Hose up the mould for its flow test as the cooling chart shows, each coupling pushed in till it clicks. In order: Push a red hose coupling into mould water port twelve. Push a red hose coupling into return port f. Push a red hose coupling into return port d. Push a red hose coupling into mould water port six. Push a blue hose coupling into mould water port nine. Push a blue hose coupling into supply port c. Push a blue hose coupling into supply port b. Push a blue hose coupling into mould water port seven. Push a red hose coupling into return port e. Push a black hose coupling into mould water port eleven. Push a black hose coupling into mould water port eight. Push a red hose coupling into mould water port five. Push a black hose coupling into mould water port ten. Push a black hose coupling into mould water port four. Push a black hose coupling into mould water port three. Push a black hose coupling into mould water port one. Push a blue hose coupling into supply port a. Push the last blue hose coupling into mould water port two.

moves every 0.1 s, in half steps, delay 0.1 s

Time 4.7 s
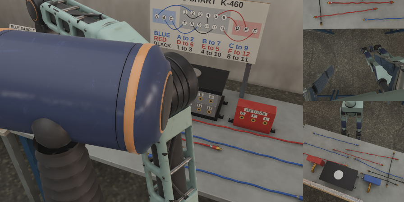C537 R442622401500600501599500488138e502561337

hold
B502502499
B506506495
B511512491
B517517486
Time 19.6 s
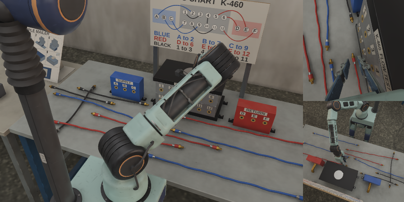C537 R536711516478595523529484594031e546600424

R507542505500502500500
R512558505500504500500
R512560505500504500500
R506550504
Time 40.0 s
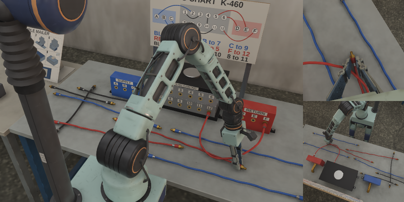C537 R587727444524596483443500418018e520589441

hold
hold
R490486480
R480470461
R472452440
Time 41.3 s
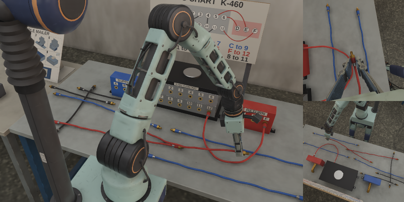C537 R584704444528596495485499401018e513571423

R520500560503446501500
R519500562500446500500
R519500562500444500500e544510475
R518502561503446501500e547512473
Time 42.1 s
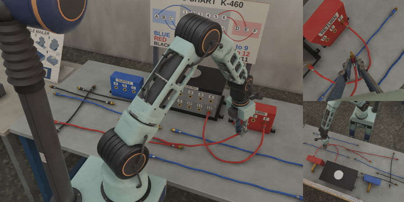C537 R592705470522596517563499422018e531577416

R517500559503446501500
R515512551501450502500
R512526541500454500500
R511538535502462499500
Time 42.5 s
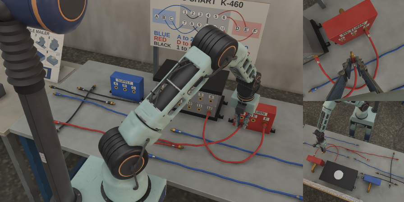C537 R596707482513596523587500452018e541585414

R509540531502472499500
R511528535502486499500
R512510537
R507502523
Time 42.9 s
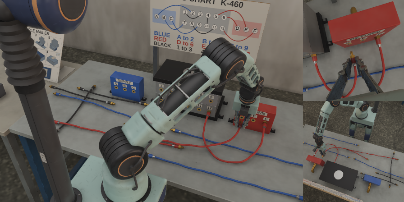C537 R598713489510596526593500463018e546594417

R502500508
hold
hold
hold
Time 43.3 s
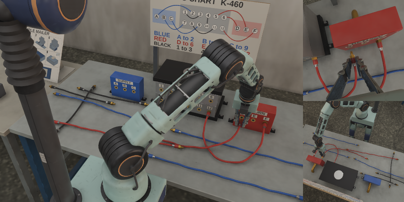C537 R598713490511596526593500463018e546594418

R505500509498498501500
R510500520
R508500525498498501500
R507500521
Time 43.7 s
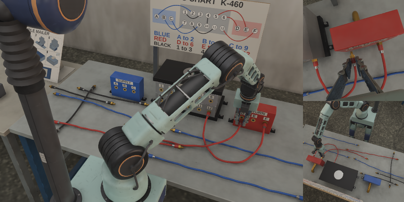C537 R600713493509596525593500464018e547597420

R502500512
R501498506
hold
hold
R506500515
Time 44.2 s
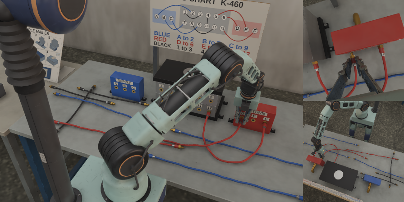C537 R600713494510597524593500464018e547598421

R509500527
R512500532
R511500535
R511498535
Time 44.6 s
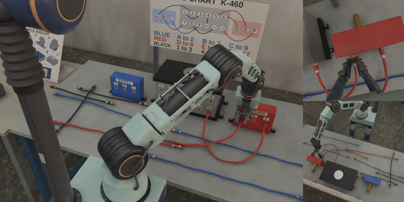C537 R601714497508597523593500464018e548602424

R509498527
R506498515
R501496506
R500498500
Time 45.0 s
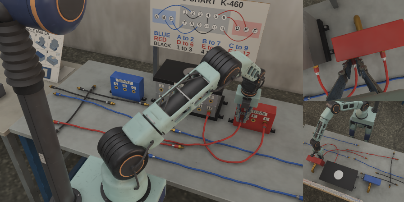C537 R602714498509597523593500464018e547602424

R498496496
R498496496
R498496496
hold
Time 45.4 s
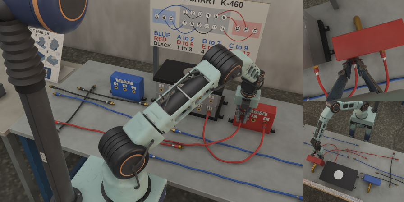C537 R602714498510596525593500464018e547601423

hold
R498496496500500500514
R498496496500500500513
hold
hold
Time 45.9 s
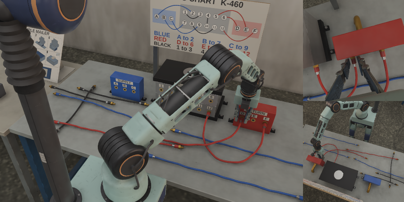C537 R601713497510596524593500464031e547600423

R499488494
R496464484
R473448478500492500500
R434448480500480500500
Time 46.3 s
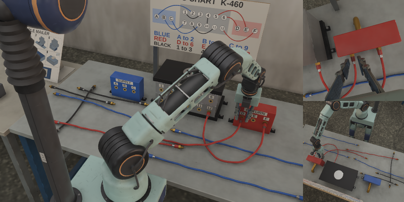C537 R599707494509596525594500466031e545594419

R400464489500468500500
R377488498500460500500
R367506503499458503500
R365508504499456503500
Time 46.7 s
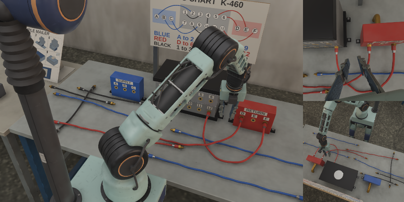C537 R574703493503596527600499492031e538582415

R368504505498456501500
R371502508500456500500
R373500507499456503500e485486497
R373496502499458503500
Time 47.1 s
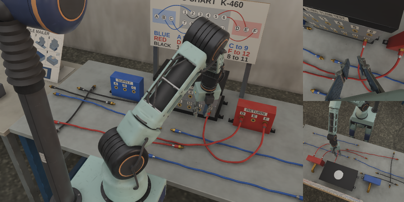C537 R546704495494596526597499525031e532577414

R370496502499458503500
R369502502501456502500
R377506505501456502500
R378508507499458503500
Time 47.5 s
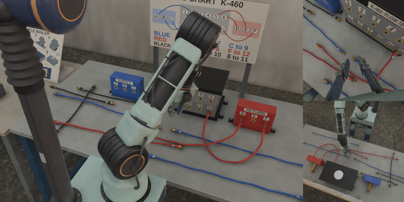C537 R519704495486596523584499555031e527575417

R373506507499458503500
R373502507500458500500
R376506508500458500500
R378522509499460503500
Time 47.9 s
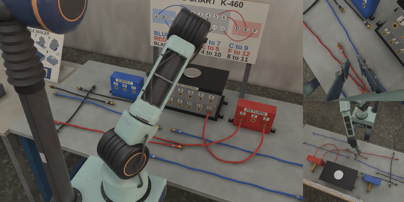C537 R491705497479596517562499579031e521576425

R403532507499468503500
R430530504501476502500
R456520502501486502500
R483508502501494502500
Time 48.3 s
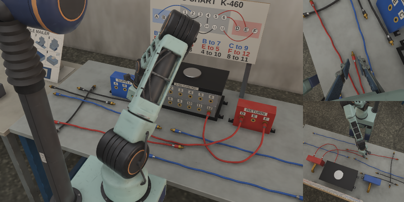C537 R475711498475596512546500589031e517581434

R498502501
hold
hold
R504520500500502500500
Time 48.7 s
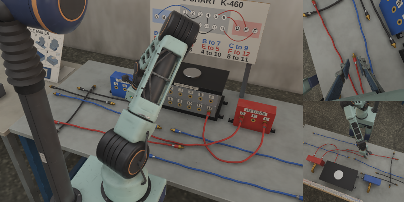C537 R474711498475596512545500589031e517581434

R509542500
R511558499500502500500
R509560500501502502500
R506550499
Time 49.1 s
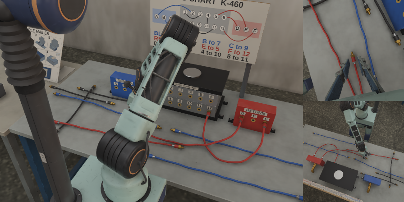C537 R476722498474596513547501588031e519588440

R504536498502502499500
R499518498
hold
hold
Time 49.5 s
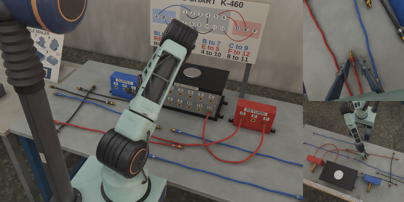C537 R477727498475596514547500588031e518590442

hold
R500502500500500500490
R500502500500500500490
R500502500500500500490
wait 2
